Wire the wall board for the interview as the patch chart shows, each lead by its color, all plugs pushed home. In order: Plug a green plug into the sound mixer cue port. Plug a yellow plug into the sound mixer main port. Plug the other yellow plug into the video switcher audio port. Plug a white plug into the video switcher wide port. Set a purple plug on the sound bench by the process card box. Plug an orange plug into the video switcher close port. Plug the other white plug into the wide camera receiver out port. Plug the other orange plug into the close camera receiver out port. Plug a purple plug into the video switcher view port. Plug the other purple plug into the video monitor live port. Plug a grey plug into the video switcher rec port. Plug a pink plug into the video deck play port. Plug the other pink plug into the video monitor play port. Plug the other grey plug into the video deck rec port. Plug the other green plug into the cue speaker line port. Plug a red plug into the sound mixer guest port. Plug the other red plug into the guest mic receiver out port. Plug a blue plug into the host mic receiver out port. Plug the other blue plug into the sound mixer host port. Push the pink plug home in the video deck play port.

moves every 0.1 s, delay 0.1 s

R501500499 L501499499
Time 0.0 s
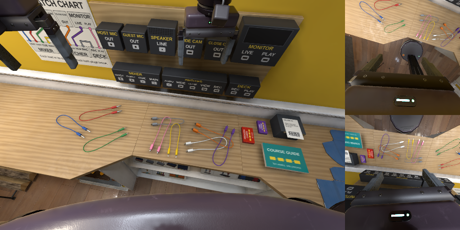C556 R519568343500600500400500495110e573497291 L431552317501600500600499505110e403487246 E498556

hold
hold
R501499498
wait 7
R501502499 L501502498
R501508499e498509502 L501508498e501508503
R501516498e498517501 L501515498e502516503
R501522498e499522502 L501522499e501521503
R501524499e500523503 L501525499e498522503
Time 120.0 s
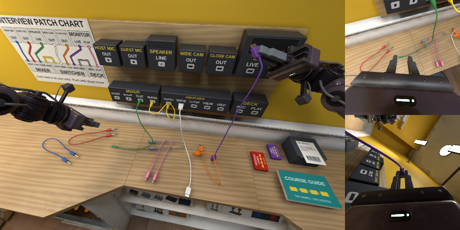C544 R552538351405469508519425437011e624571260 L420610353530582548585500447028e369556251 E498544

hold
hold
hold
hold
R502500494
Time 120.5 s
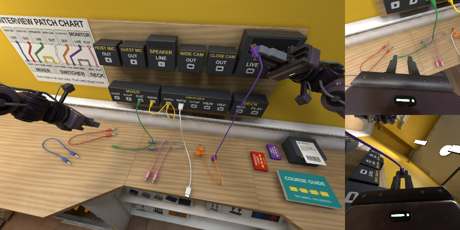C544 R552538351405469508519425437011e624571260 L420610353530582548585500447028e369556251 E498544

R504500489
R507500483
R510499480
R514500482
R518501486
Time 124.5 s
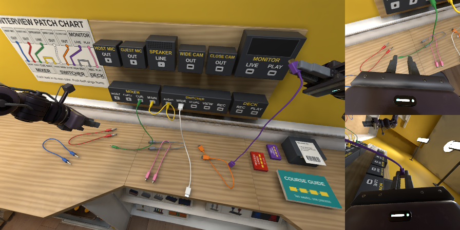C544 R572543339405474516513418445011e627571241 L420610353530582548585500447028e369556251 E498544

R485504501490505496500
R485504501490505496500
R486504501490506496500
R487504501490506496500
R488507499490505495500
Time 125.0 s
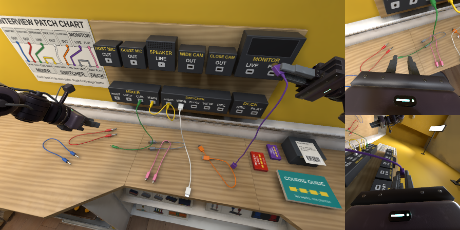C544 R564546341406486530501408461011e628570236 L420611353530582548585500447028e369556251 E498544

R488512497490505495500
R490516495492504496500
R493518494493503496500
R495519492494503496500
R495519491494503496500
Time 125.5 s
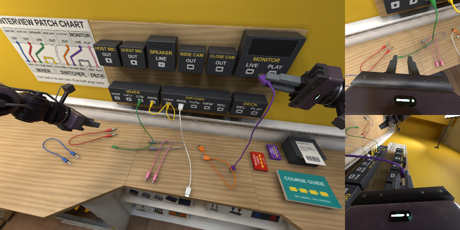C544 R559553340408500539491403478011e627572233 L420611353530582548585500447028e369556252 E498544

R495519492494502495500
R496520492495502495500
R496521493496502495500
R496520493497502495500
R498520493497502495500e500497494
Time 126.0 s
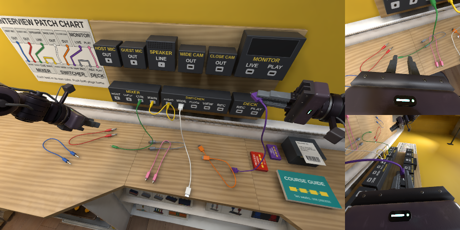C544 R556564336411512543481403488011e626575229 L420611353530582548585500447028e369556252 E498544

R500521494499502494500
R501521494499501494500
R501520495500501494500
R501521495500501494500
R501520496499501494500
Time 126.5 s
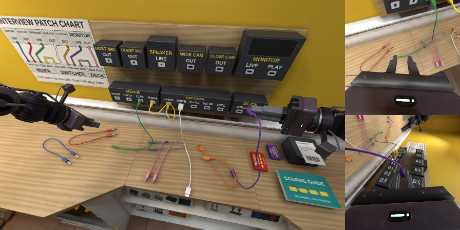C544 R556576334414522545471405491011e625575225 L420611353530582548585500447028e369556252 E498544

R501515496499501495500
R501510497500501497500
hold
R500501499500500499500
hold
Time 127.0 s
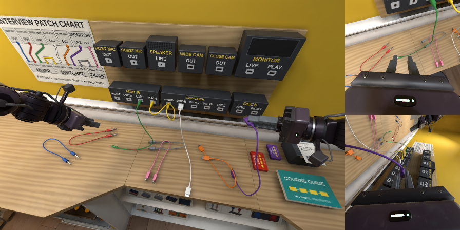C544 R557584333416529547464407492011e625575223 L420611353530582548585500447028e369556252 E498544

R500499499
hold
hold
R503503499501501497500
R507508500501501494500
R511513501502501490500e501500503
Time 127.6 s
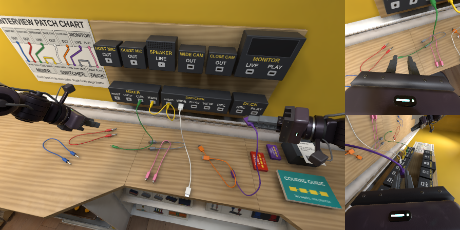C544 R557584333417530547461408492011e625575223 L420611353530582548585500447028e369556252 E498544

R515517503502502487500
R516519503502503485500
R516519503503503485500e501498503
R516519503503503485500
R517519504502503485500
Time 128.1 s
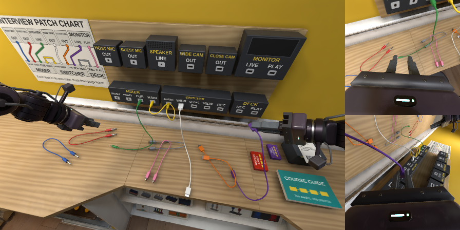C544 R565594335429547552441420490011e625574224 L420610353530582548585500447028e369556252 E498544

R518520504502503485500
R518520504503503485500
R517520504503503485500
R515521505502503484500e501501506
R511524508502503484500
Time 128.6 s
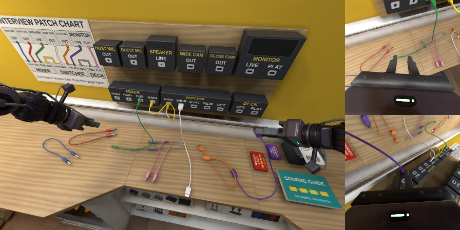C544 R575605338447562558420441490011e626573224 L420610353530582548585500447028e369556252 E498544

R508527511501503485500
R507530512501503485500
R507529511501503485500
R506522508501503488500e503493514
R503515505501502492500
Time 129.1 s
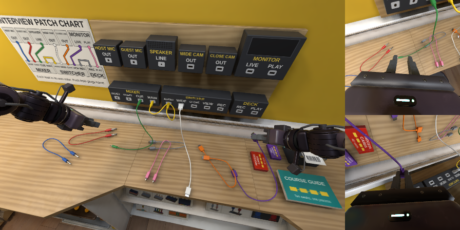C544 R580621344470573562406467494011e628568231 L420610353530582548585500447028e369556252 E498544

R501507502
hold
hold
hold
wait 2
R500498500
